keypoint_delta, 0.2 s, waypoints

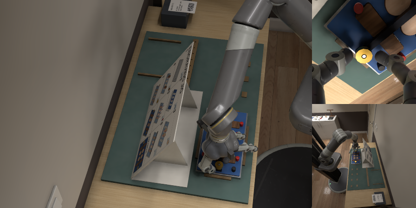R 151 1423 868, 6 100 4, 83 -7 55, 35, tips 0 -30 176, 30 124 157, 0 28 178, -30 124 157. Base. Camera 1487, -3 78 62, 100 4 0

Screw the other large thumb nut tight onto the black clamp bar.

R500501501505499503494500496t500505500i500500500m500496500r500500500 B500500500
